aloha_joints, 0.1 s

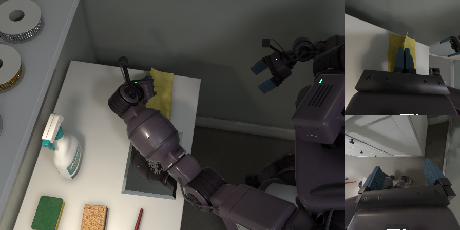R joints -36 25 33 144 -96 46 -26, 319 -388 793, 67 38 -64, 23 -92 -31, 94. L joints 85 -11 -8 56 57 -85 143, 692 -273 846, -28 -79 -55, -91 3 41, 2. Torso joints 108. Camera 544 427 1924, 4 -48 -88, -99 -15 3
[1.481, -0.187, -0.140, 0.976, 0.989, -1.479, 2.490, 0.02, -0.621, 0.445, 0.573, 2.509, -1.670, 0.803, -0.460, 1.00, 0.108]

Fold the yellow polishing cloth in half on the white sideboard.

[1.477, -0.184, -0.155, 0.966, 0.969, -1.433, 2.427, 0.00, -0.621, 0.445, 0.573, 2.509, -1.670, 0.803, -0.460, 1.00, 0.108]
